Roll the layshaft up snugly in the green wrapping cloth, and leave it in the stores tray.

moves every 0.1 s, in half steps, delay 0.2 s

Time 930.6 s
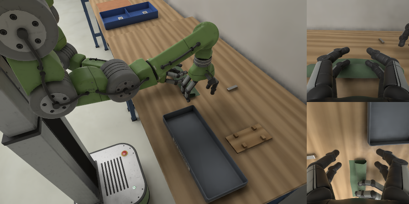C547 R533643394497600502405498469090t519447647i518553647m482553647r482447646e469588356 L517645433592525530531499405040t518528647i518472647m482472647r482528646e392615435

L513508507
L514508506
L514508506
L513508507
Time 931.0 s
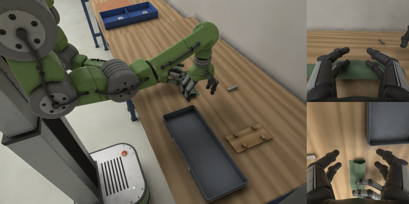C547 R533643394497600502405498469090t519447647i518553647m482553647r482447646e469588356 L520645433592525530531500405040t518528647i518472647m482472647r482528646e395615433

L513508507m500501500
L513510507
L513510507r500500501
L513510507
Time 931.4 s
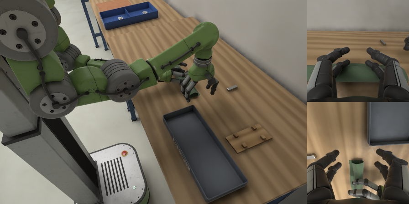C547 R533643394497600502405498469090t519447647i518553647m482553647r482447646e469588356 L524645434592525530531499405040t518528647i518472647m482472647r482528646e397616433

L513510507
L512512505r500499500
L512512505
L513512507
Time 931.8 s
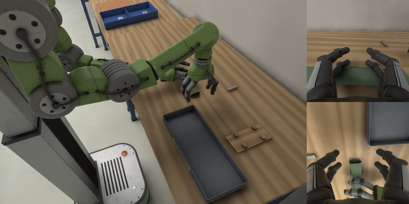C547 R533643394497600502405498469090t519447647i518553647m482553647r482447646e469588356 L528646436592525530531499405040t518528647i518472647m482472647r482529647e401616432

L511512507
L511512507r500499499
L511510507
L511510507
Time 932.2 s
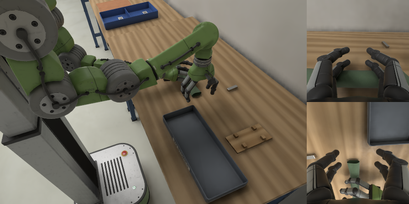C547 R533643394497600502405498469090t519447647i518553647m482553647r482447646e469588356 L531646437592525530531499405040t518528647i518472647m482472647r482528647e404616431

L513510507
L513510507
L506508505r500501500
hold
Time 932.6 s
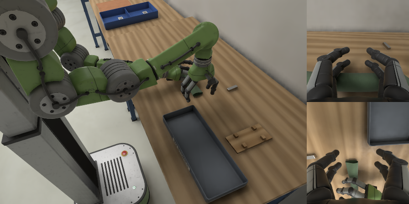C547 R533643394497600502405498469090t519447647i518553647m482553647r482447646e469588356 L534647438592525530531499405040t518528647i518472647m482472647r482527646e407616430

hold
L503506503
L510506505
L513506507
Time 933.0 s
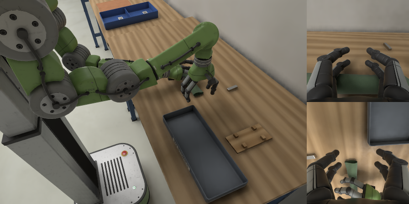C547 R533643394497600502405498469090t519447647i518553647m482553647r482447646e469588356 L536647438592525530531499405040t518528647i518472647m482472647r482528646e408616430

L511506507
L511506507m500499500r500501501
L513506507
L513506507
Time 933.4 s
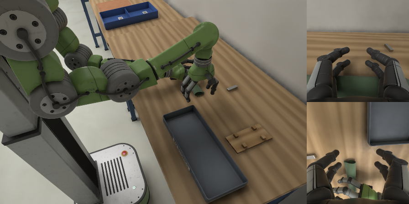C547 R533643394497600502405498469090t519447647i518553647m482553647r482447646e469588356 L539647439592525530531499405040t518528647i518472647m482472647r482528646e411616430

L511506507r500499500
L511506507
L511504507
L513504507r500498500
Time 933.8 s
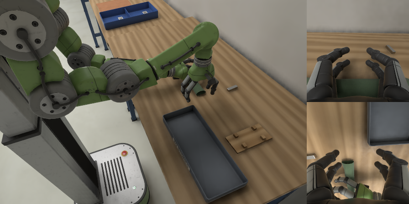C547 R533643394497600502405498469090t519447647i518553647m482553647r482447646e469588356 L542648440592525530531499405040t518528647i518472647m482472647r482529647e414616430

L513504507
L513504507m500501501
L511504507m500501500r500500499
L506504505m500501500
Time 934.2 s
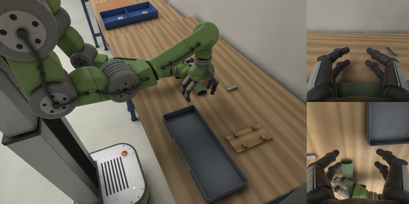C547 R533643394497600502405498469090t519447647i518553647m482553647r482447646e469588356 L545648442592526530531500405040t518528647i518472647m482472647r482528647e418615430

hold
L496502501
hold
hold
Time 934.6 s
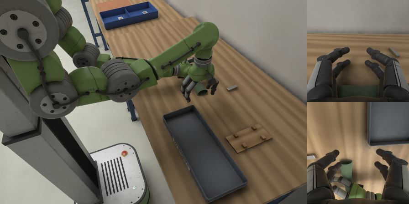C547 R534643394497600502405498469090t519447647i518553647m482553647r482447646e469588356 L547649442592525530531499405040t518528647i518472647m482472647r482527646e420615430

L496496501
L494488502
L492476501
L487468500
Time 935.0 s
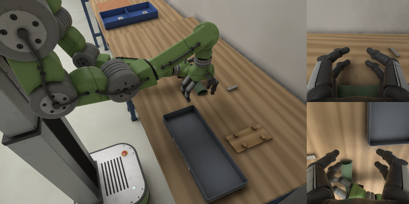C547 R534643394497600502405498469090t519447647i518553647m482553647r482447646e469588356 L547648443592526530531499405040t518528647i518472647m482472647r482528646e420615430

L477468501
L469472501
L465474503
L465476503
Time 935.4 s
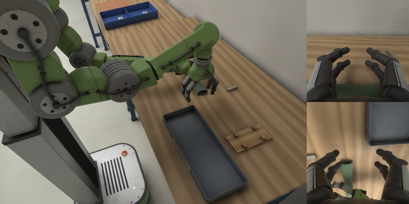C547 R534643394497600502405498469090t519447647i518553647m482553647r482447646e469588356 L544643443592525530531499405040t518528647i518472647m482472647r482528646e416614430

L464478505
L463480503
L463482503
L465484503
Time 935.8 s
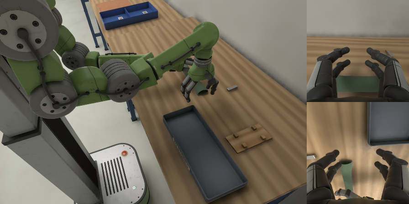C547 R533643394497600502405498469090t519447647i518553647m482553647r482447646e469588356 L535638444592525530531499405040t518528647i518472647m482472647r482528646e406614431

L471488503
L480492502
L490496501
hold
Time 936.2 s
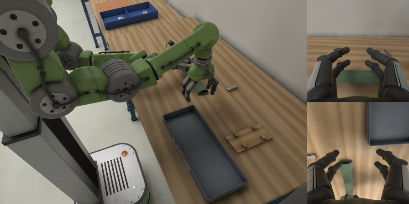C547 R533643394497600502405498469090t519447647i518553647m482553647r482447646e469588356 L530635444592525530531499405040t518528647i518472647m482472647r482528646e401613431

hold
hold
Rt500505500i500498500m500498500r500503500 L492498507
Rt500511500i500492500m500492500r500509500 L482496516
Rt500513500i500488500m500489500r500513500 L470494532
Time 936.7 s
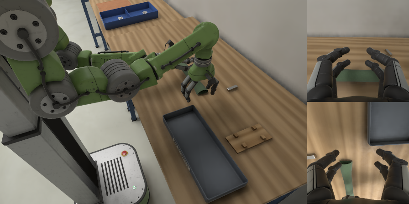C547 R534643394497600502405498469090t519447647i518553647m482553647r482447646e469588356 L529635445592525530531499405040t518528647i518472647m482472647r482528646e400613431

R498498501t500508500i500489500m500489500 L462492546
R498498507t500504500i500495500m500495500 L455488556
R499498515t500492500i500499500m500499500r500501500 L452488559
R501498529t500504499i500486498m500486498r500513498 L452490559
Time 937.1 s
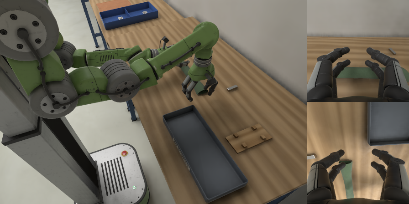C547 R534643394497600502405498469065t519460647i518541647m482541647r482459646e469588356 L523634452592525530531499405040t518528647i518472647m482472647r482528646e395612431

R503498541t500502500i500498500m500498500r500501500 L455492556
R503498537t500509499i500491499m500491499r500509499 L464494545
R502498527t500500501i500505500m500505500r500495501 L475494533502498499500
R500498521t500499500 L480492523
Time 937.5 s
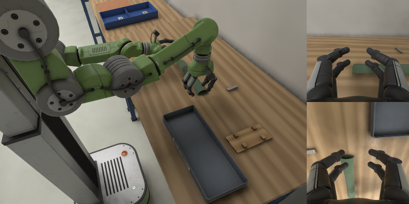C547 R534643401497600502405498469058t519461646i518535646m482535646r482465646e472587359 L514632464592525530531499405040t518528647i518472647m482472647r482528646e387606427

R500498519i500506501 L484494516
R500498519t500499500
R498502513e507518508 Le520430504
hold
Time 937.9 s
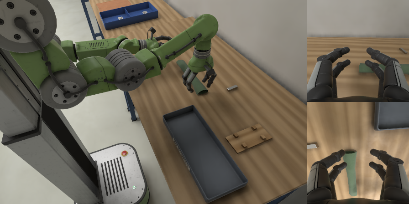C547 R535643406497600502405497469061t519461646i518539647m482538646r482462647e473584362 L510631468591525532533500406040t518528647i518472647m482472647r482528646e386597425

R498500501 L497498499500500500500
L499494498
hold
hold
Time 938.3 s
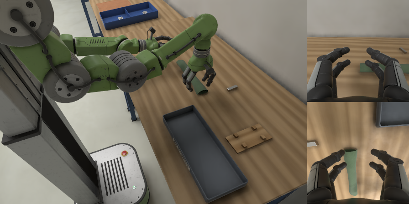C547 R535643408497600502405498469063t519461647i518540647m482539646r482461647e474586363 L510631469592525531532500405040t518528647i518472647m482472647r482528646e389589426

hold
hold
R499500504t500503500i500497500m500497501r500503500
R500500513t500504499i500494499m500494500r500506499
R498500526t500513498i500481497m500481497r500519497
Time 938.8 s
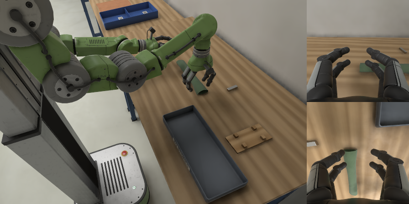C547 R535643408497600502405498469063t519461647i518540647m482539646r482461647e474586363 L510631469592525531532500405040t518528647i518472647m482472647r482528646e389589426

R498498539t500501500i500498500m500499500r500501500
R497498545t500498501
R497500545503500501500
R497502545
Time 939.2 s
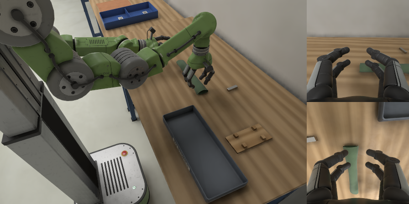C547 R535643413497600502405498469042t519470646i518528646m482527645r482473645e476585366 L510631469592525531532500405040t518528647i518472647m482472647r482528646e389589426

R497504543
R494502542
R494502540
R494506542
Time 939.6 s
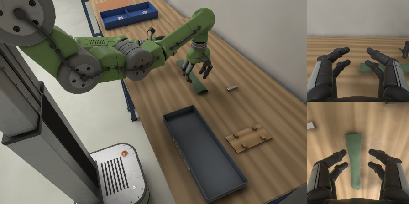C547 R535644423496600503405497469053t519465647i518534647m482535647r482465646e478583372 L510631469592525531532500405040t518528647i518472647m482472647r482528646e389589426

R492510542
R489516539
R487524533
R491532519
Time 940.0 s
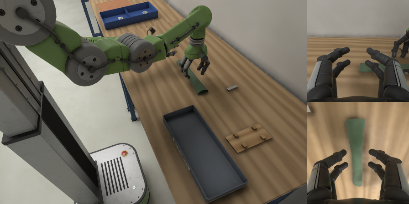C547 R533646433496600503405497469053t519465647i518535647m482535647r482465646e481580380 L510631469592525531532500405040t518528647i518472647m482472647r482528646e389589426

R494534508
R498530501
R499520498
hold
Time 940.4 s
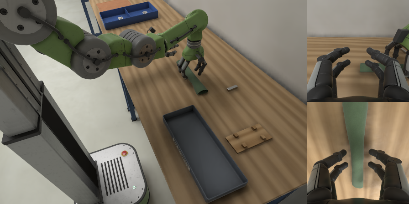C547 R532652437496600502405497469053t519465647i518535647m482535647r482465646e481580382 L510631469592525531532500405040t518528647i518472647m482472647r482528646e389589426

hold
R499498498
hold
hold
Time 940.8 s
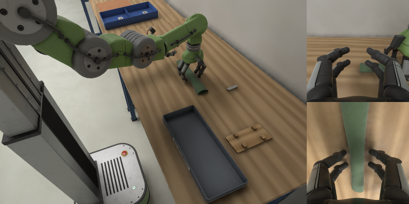C547 R532655437496600503405498469053t519465647i518535647m482535647r482465646e481580382 L510631469592525531532500405040t518528647i518472647m482472647r482528646e389589426

R499500498
R502502499497500499500
hold
hold
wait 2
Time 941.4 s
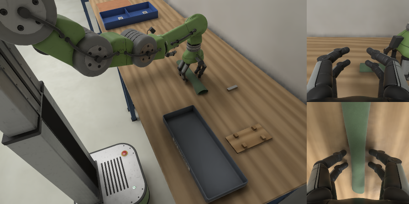C547 R533655437497600502405498469053t519465647i518535647m482535647r482465646e482579383 L510631469592525531532500405040t518528647i518472647m482472647r482528646e389589426

Rt500510500i500492500m500491500r500509500
Rt500515500i500488501m500488501r500512501
Ri500488500m500488500r500512501
Ri500489500m500490500r500510500
hold
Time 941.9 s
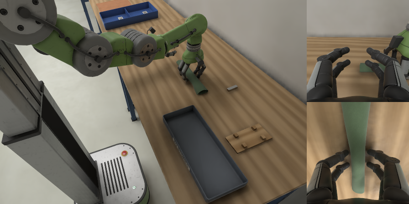C547 R532655437497600502405498469034t519477647i518526647m482526647r482474647e482580383 L510631469592525531532500405040t518528647i518472647m482472647r482528646e389589426

hold
hold
hold
hold
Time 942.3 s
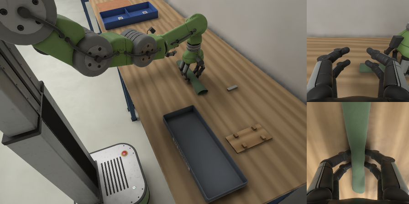C547 R532655437497600502405498469029t519478647i518523648m482522648r482478648e482579383 L510631469592525531532500405040t518528647i518472647m482472647r482528646e389589426

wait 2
R499496498
R499492498
R499484498
R499478498
R497474499
R497474499
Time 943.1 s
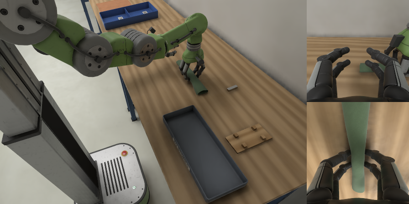C547 R532654437497600502405497469029t519478647i518523648m482522648r482478648e481579382 L510631469592525531532500405040t518528647i518472647m482472647r482528646e389589426

R496478495
R498482492
R499482490
R499480490
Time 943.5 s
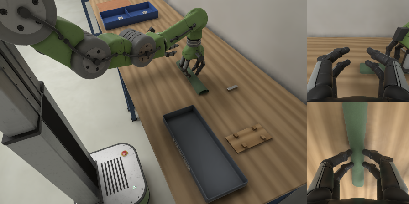C547 R532649437497600502405498469022t519480647i518518647m482519647r482481647e481579382 L510631469592525531532500405040t518528647i518472647m482472647r482528646e389589426

R498480488
R496480489
R496486489
R498488494
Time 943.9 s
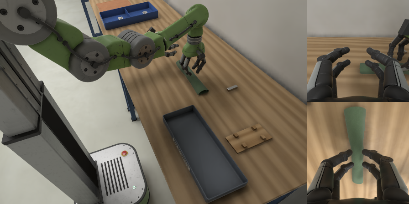C547 R532645435497600502405498469022t519480647i518518647m482519647r482482647e480579380 L510631469592525531532500405040t518528647i518472647m482472647r482528646e389589426

R499494496
hold
hold
R497500499t500496500i500506500m500506500r500494500
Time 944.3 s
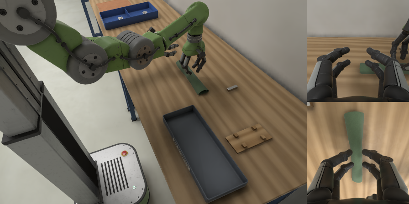C547 R532643434497600502405498469022t519480647i518518647m482519647r482482647e480579380 L510631469592525531532500405040t518528647i518472647m482472647r482528646e389589426

R498504501t500490500i500512500m500511500r500489500
R499508504t500485500i500516500m500516500r500484500
R501510508503500501500i500513500
R499514509
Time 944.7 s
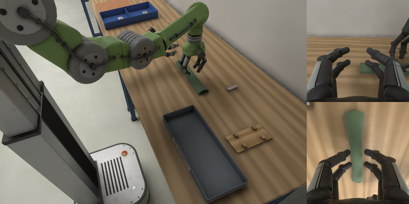C547 R532644434497600502405498469037t519473647i518526647m482526647r482474647e480579380 L510631469592525531532500405040t518528647i518472647m482472647r482528646e389589426

R498516507r500497500
R499518503
R500516500
R499518498
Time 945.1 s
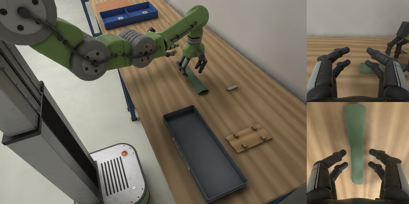C547 R532648437496600503405497469055t519464647i518536647m482535647r482465647e481579381 L510631469592525531532500405040t518528647i518472647m482472647r482528646e389589426

R499516498
R499516496
R499516498
R499518498
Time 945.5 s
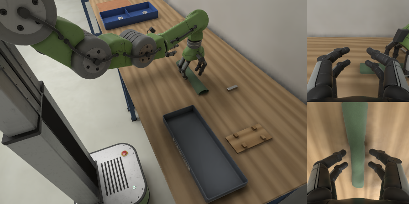C547 R532651437496600503405497469055t519464647i518536647m482535647r482465647e481579382 L510631469592525531532500405040t518528647i518472647m482472647r482528646e389589426

R497516499
R497512499
R497506499
R499502498
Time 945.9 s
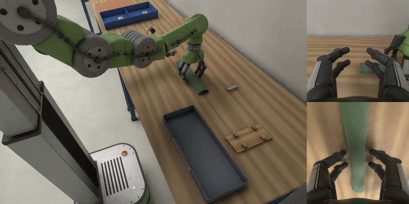C547 R532656437496600503405497469055t519464647i518536647m482535647r482465647e482580382 L510631469592525531532500405040t518528647i518472647m482472647r482528646e389589426

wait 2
Rt500503500i500497500m500497500r500503500
Rt500505500i500494500m500495500r500505500
Rt500505500m500495500r500505500
Rt500505500i500494500m500494500r500505500
